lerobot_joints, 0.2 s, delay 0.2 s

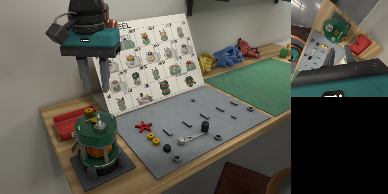R joints -20 21 68 0 91 102, 814 278 192, 0 0 -100, 99 14 0, 31. Camera 579 667 409, 26 -83 -49, -96 -29 -2
{"j1.pos": -20.3, "j2.pos": 20.6, "j3.pos": 67.8, "j4.pos": -0.3, "j5.pos": 91.3, "j6.pos": 102.5, "grip.pos": 28}

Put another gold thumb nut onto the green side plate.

{"j1.pos": -19.6, "j2.pos": 17.3, "j3.pos": 72.5, "j4.pos": -0.2, "j5.pos": 89.9, "j6.pos": 43.8, "grip.pos": 28}
